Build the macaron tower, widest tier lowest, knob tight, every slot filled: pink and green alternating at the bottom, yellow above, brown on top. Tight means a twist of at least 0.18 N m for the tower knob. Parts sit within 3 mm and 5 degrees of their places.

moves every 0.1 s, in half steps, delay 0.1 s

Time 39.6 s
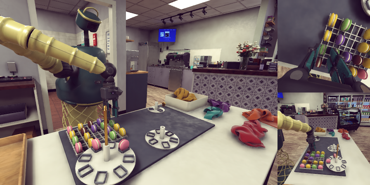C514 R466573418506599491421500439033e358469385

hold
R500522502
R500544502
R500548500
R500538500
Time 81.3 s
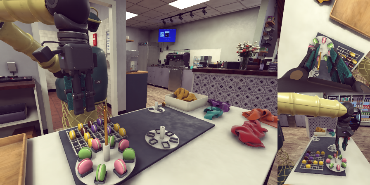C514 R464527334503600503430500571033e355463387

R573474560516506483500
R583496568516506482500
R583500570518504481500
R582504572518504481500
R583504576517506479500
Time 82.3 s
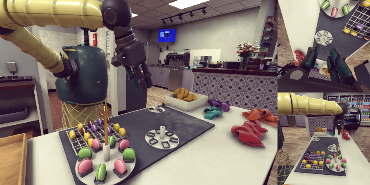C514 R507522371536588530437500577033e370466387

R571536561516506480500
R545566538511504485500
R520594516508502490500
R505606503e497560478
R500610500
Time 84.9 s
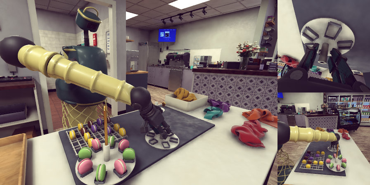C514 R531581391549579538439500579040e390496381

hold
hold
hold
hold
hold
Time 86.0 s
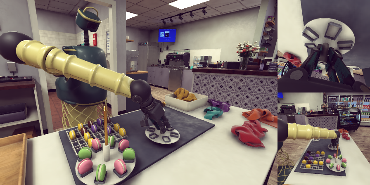C514 R531573390549579537439500580021e389492382

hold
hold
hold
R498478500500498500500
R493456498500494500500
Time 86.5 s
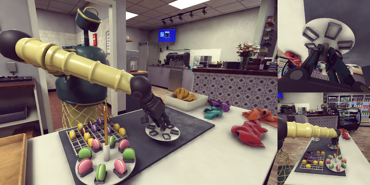C514 R531571390549579538439500579021e388491382

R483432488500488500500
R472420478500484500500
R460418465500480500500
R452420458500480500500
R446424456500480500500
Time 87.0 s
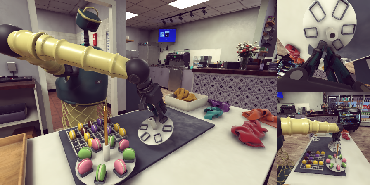C514 R525553385544579543430500572000e383486382

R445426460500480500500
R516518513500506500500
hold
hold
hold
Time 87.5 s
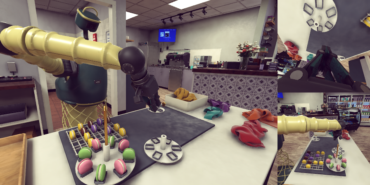C514 R521548382542579545427500568000e380485381

hold
R498508492500504500540
R499518486500510500500
R493524481500520500500
R490528478500528500500
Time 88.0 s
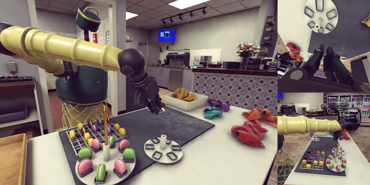C514 R521549380544579543430500571022e379485381

R492534477500532500500
R493536481500534500500
R493536479500534500500
R491532480500534500500
R491532482498534500500
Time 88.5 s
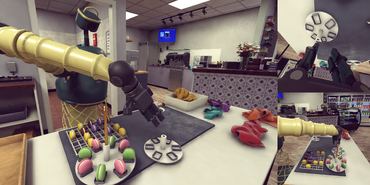C514 R518558374555578529453500588040e372484381

R491532482498530500500
R494526485500524500500
R497518488500518502500
R499508494
hold
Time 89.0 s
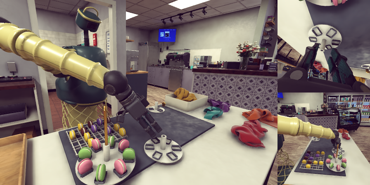C514 R516566369560579514477500597040e371478382

hold
hold
R517518504
R533536508
R546554509500502500500
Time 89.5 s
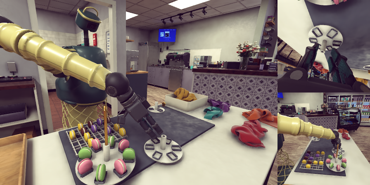C514 R518569370560579514478500598040e373478382

R549558508
R539548507
R522532505
R509514504
hold
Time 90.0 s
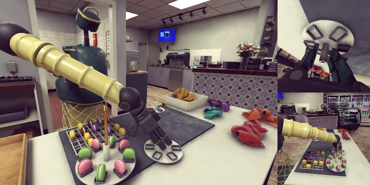C514 R528581371560579513479500598040e385485382

hold
hold
R500498500498500500460
hold
hold
hold
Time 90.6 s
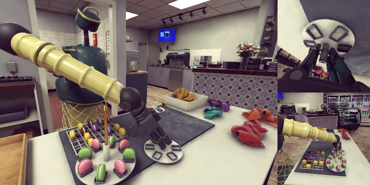C514 R528581371560579513479501598020e386485383

hold
hold
R500488502
R501470504
R501454504
R501452504
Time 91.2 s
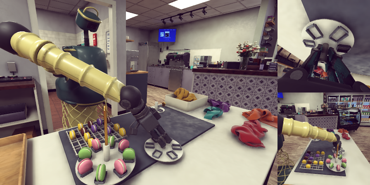C514 R528578371560579513479501598020e385483383

R500462502
hold
R502496500
hold
hold
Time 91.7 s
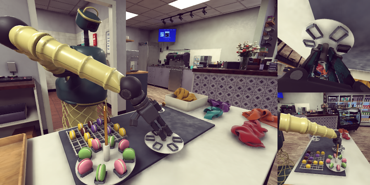C514 R528571372560579513479500598020e384480384

R499478502500498498500
R498454500500496500500
R494426500500494500500
R491410498500490500500
R484402494500488500500
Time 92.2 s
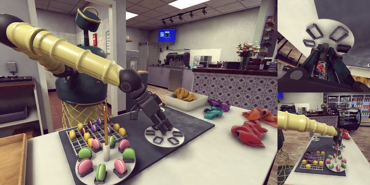C514 R528562371560579514476501597020e382477384

R479402489500490500500
R474404488500490500500
R470404487500488500500
R463408483500488500500
R453414477502490500500
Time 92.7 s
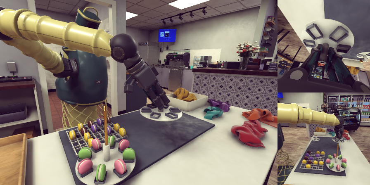C514 R522535369558579520466501594020e373471385

R441430469500490500500
R429444464500488500500
R418460463500488502500
R413476458500488502500
R410488454500488500500
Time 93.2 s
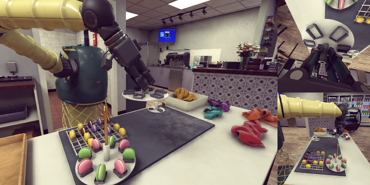C514 R504518360556579526457501590020e358469385

R410498454500490500500
R413508458500490502500
R421516464500492502500
R440524474
R461526483500498500500
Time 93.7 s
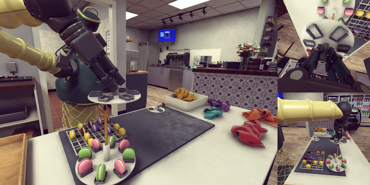C514 R481518348553579531449501586020e342475383

R482518492
hold
hold
hold
hold
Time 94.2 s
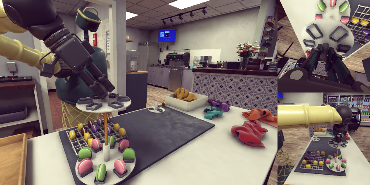C514 R475521346553579531448501585020e338478383

R500500500
R500500500
R500504500
R500510502
R500512502
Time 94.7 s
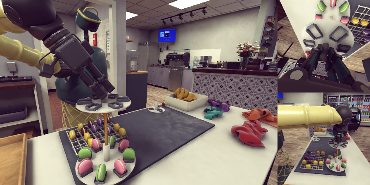C514 R475522345553579531448501585020e338478383

R500510502
R499508502
R500506502
R500502502
R500500502
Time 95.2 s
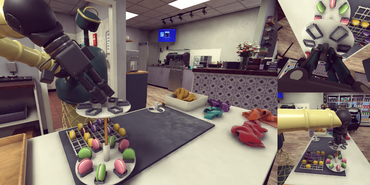C514 R475525345553579531448501585020e338479383

hold
hold
R500522502
R500548500
R500566500
